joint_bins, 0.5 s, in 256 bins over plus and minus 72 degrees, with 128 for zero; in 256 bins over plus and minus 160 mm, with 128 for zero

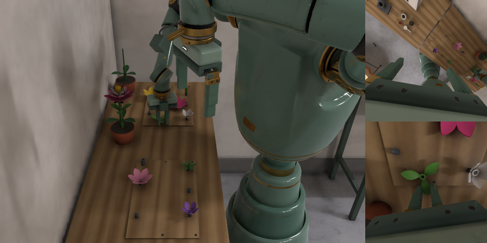R joints 61 77 -109 113 -140 56 139, 273 -398 21, 0 0 -100, -98 22 0, 20. L joints 137 37 -111 98 160 -112 93, 436 180 487, 0 0 -100, 0 -100 0, 110. Torso joints 384. Base. Camera 736 739 858, -36 -74 -56, -90 43 1

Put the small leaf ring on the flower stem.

134 136 132 137 131 138 120 30 128 128 128 128 128 128 128 255 128 128 128 128
